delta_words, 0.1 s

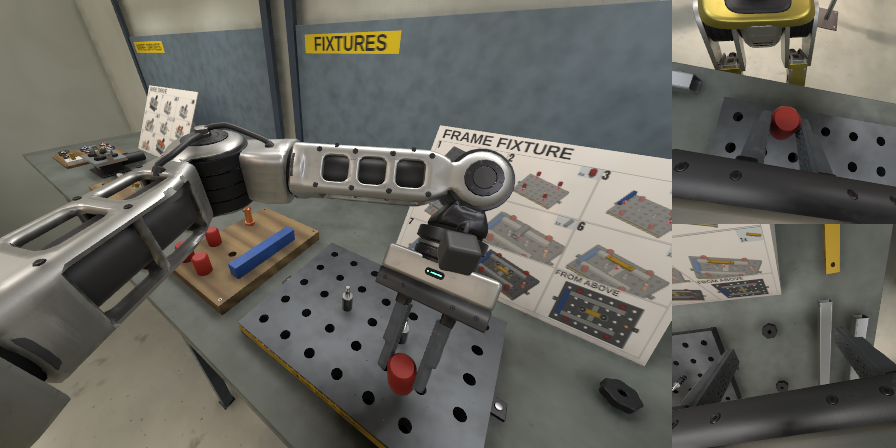R 448 181 172, 0 100 0, 86 0 -51, 110. L 74 281 141, -34 79 -51, -80 5 60, 29. Base. Head 19 34. Camera 397, 0 56 83, 100 0 0

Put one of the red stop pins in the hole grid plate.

R up 1 tipaway 0 L right 10 down 14 near 17 tipnear 4 ccw 1 tipleft 6 close 12
